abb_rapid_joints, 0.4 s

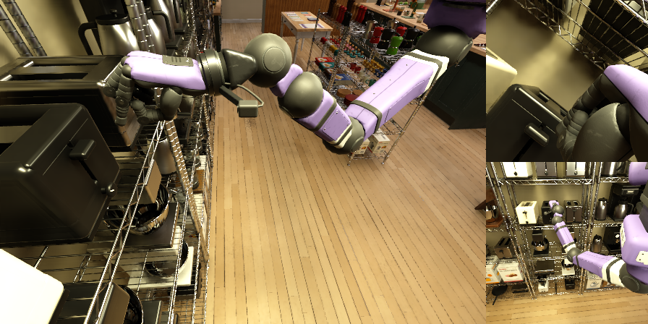R joints -56 60 79 31 -52 -23, 532 599 1549, 58 44 -68, 55 41 73, 0, tips 21 45 80, 18 48 119, 6 37 87, -9 31 78, -20 32 71. Torso joints 499. Base. Camera 265 790 1730, 26 -67 -70, -93 -37 0
MoveAbsJ [-55.5,60.2,79.2,31.2,-51.7,-23.2], vmax, fine, tool0;
g_MoveTo 0.0;
Set_thumb [21.4,45.0,80.0];
Set_index [17.9,48.4,118.7];
Set_middle [5.8,36.7,87.3];
Set_ring [-8.9,31.2,77.9];
Set_little [-19.8,32.1,70.9];
Set_torso [499.4];
Set_base [0.0,0.0,0.0];

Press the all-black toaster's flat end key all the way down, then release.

MoveAbsJ [-58.9,56.4,91.1,44.0,-57.3,-36.5], vmax, fine, tool0;
Set_thumb [21.5,45.1,79.9];
Set_index [17.7,48.7,118.8];
Set_middle [5.9,36.6,87.1];
Set_ring [-8.5,30.9,78.5];
Set_little [-19.0,32.2,71.1];
Set_base [0.0,-0.1,0.0];
